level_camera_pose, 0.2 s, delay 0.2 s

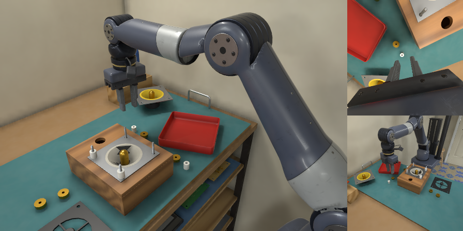R -137 385 680, 0 100 0, -78 0 -63, 30. Camera 511, 0 53 85, 100 0 0
R466596420500600500422500437030

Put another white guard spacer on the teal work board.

R459589399500600500427500431030
